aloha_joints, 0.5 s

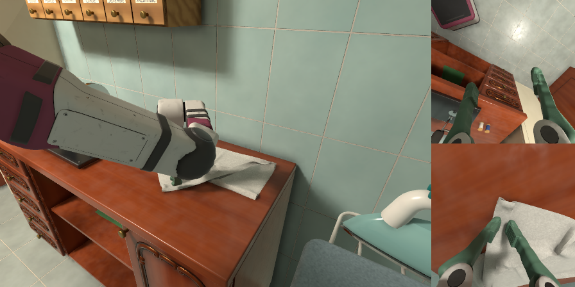R joints 2 58 85 -122 89 -101, 343 -438 28, 0 0 -100, 99 12 0, 10. L joints 54 46 54 -144 115 169, 532 383 209, 0 0 -100, 0 100 0, 100. Torso joints 750. Camera -233 -418 465, 85 -20 -49, -23 -97 1
[0.951, 0.810, 0.936, -2.518, 2.009, 2.951, 1.00, 0.033, 1.012, 1.481, -2.129, 1.551, -1.761, 0.10, 0.750]

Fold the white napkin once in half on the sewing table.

[0.952, 0.808, 0.934, -2.521, 2.008, 2.950, 1.00, 0.032, 0.979, 1.447, -2.155, 1.518, -1.788, 0.22, 0.750]
